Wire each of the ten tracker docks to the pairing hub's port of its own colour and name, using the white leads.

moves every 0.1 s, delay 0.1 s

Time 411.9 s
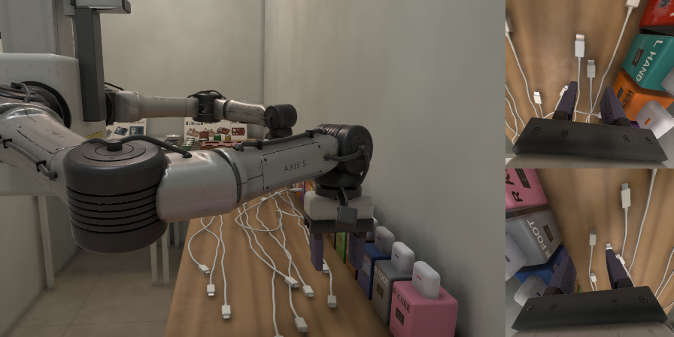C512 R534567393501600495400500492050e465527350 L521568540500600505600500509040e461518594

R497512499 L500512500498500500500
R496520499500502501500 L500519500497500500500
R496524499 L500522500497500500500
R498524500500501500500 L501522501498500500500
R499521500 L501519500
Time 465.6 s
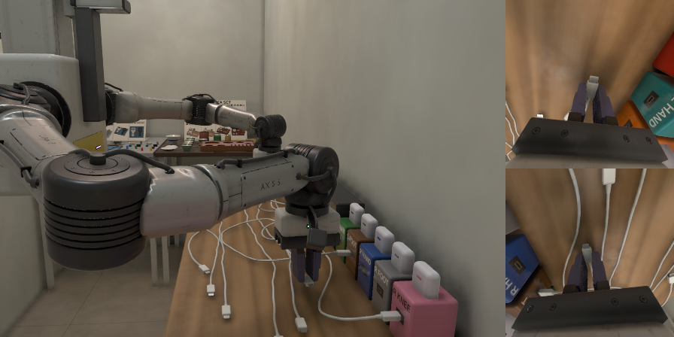C512 R523574400501600500402501480012e461529347 L514572549500600506599500511015e454519602

R500488501500486501500 L502470486500518500500
R500489502500483501500 L504477477500519500500
R501490502500482500500 L505486470500519500500
R500490501500481500500 L504494466500520501500
R500489500500481500500 L503498465500520501500
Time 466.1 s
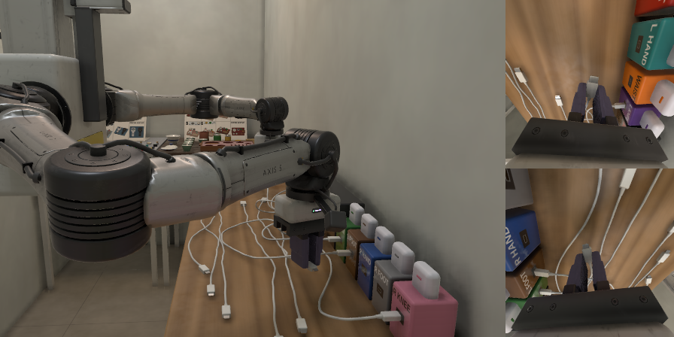C512 R523569401500600500413500451012e462527347 L516562537501600506597500477015e460515595

R500489501500482500500 L503500465500519500500
R500490501500482500500 L503500466499519499500
R501490501500482500500 L504500467499519500500e516496478
R502490500500482500500 L504499467500519500500
R504490498500482500500 L505499466500519500500
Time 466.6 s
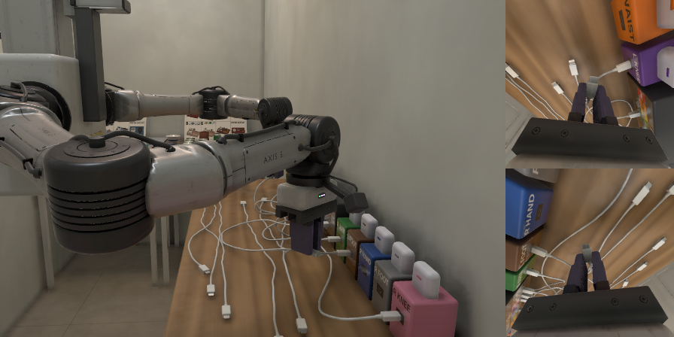C512 R523563402500600500434500425012e463525347 L518562518503600505583500444015e469514583

R505491497500481500500 L505501466500519500500
R506494495500481500500 L504501465500520500500
R507497494500482500500e501494500 L504500465500520500500
R508499493500482500500 L504500465499519500500
R508501494500482500500 L504499464499519500500
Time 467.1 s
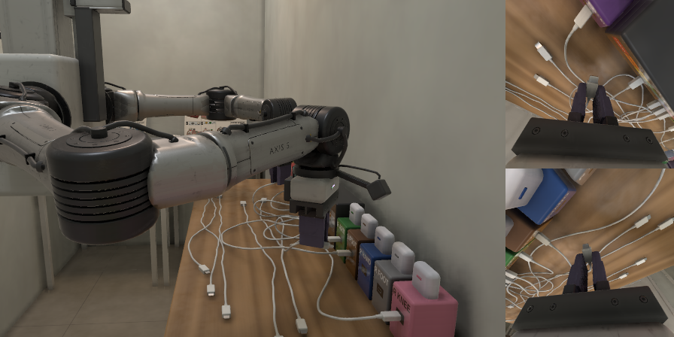C512 R527560399500600500463500407012e463523348 L520562500504600503558500418015e477515569

R508504495500482500500 L503500465500519499500
R507505497500481500500 L503500465500520499500
R507506497500481500500 L504501466500520500500
R507507498500482500500 L505502467500519500500
R507508498500485500500 L508507469500518500500
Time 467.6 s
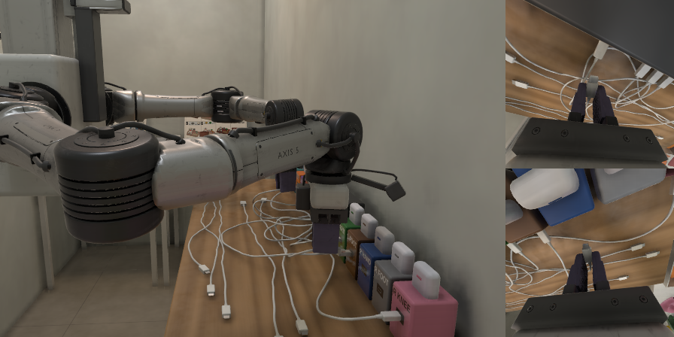C512 R531563397499600500497500400012e465524349 L522562481505600502525500403015e482515553

R507509499500488500500 L512512473500516500500
R508511500 L514518482499510500500
R509512500499498499500 L514520491499505499500
R508510501 L511516498
R505507501500500500500 L506509500
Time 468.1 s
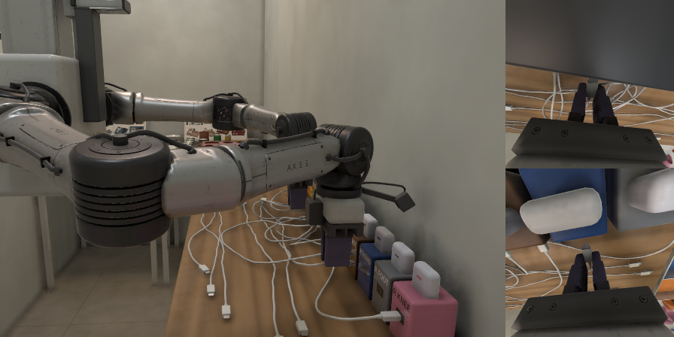C512 R535569397500600499508499400012e467526352 L529571473505600500508500400015e483519543

R502504500 L503504500
hold
L500500500
hold
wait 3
R503501500 L502501500501500501500
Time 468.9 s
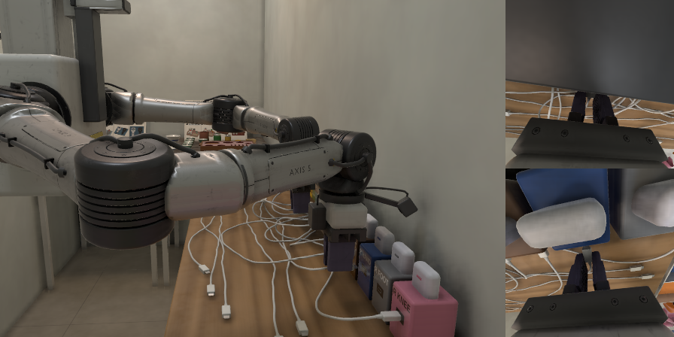C512 R535570397500600500508500400012e467526352 L529572473506600500509500400015e483520542

R506502501 L505501499
R507502501 L506502499
R507502501 L506503500
R506503501 L506503500
R505502501 L506502500
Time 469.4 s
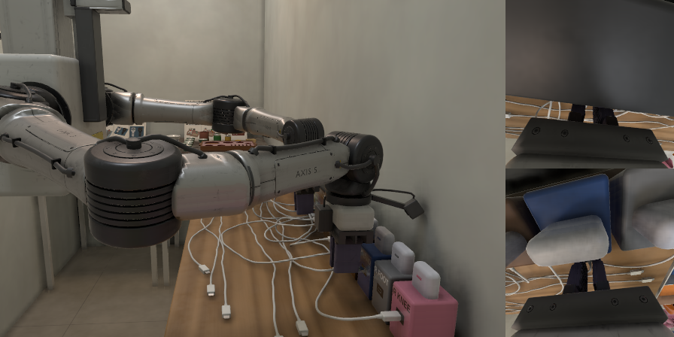C512 R538571398499600500508500400012e469527354 L532573473505600501509500400015e484520540

R506500500 L507500500
R507500500 L508499501
R509499500 L509498501
R510498500 L511497501
R511497500 L512497501
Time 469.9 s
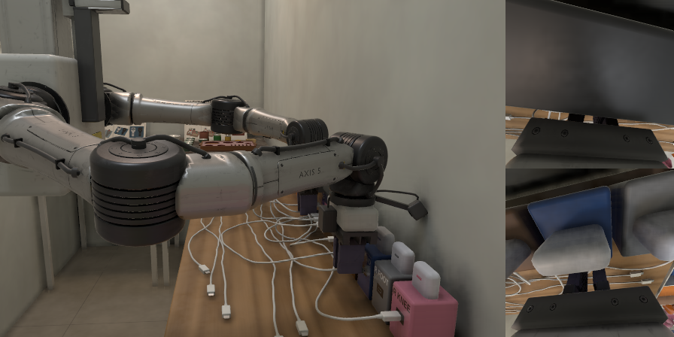C512 R540571398499600500508500400012e471527356 L534573473503600501509501400015e484520538

R511497501 L512497501
L511497501500500498500
L509497501
R505499500 L504498500
R501501500 L499499500
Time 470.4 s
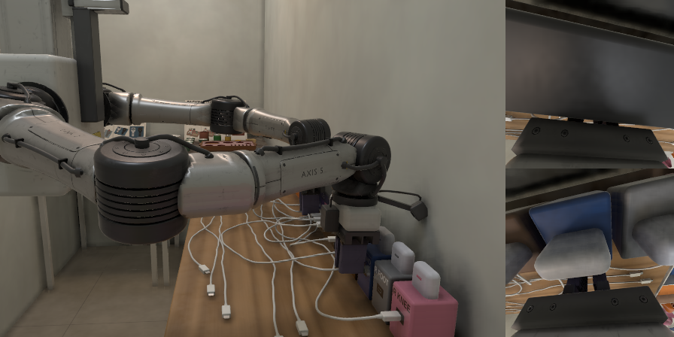C512 R540571398498600499508500400012e471527356 L535573473504600501508500400015e484520538

R500501500 L498499500
hold
hold
L500500500
R499500500
hold
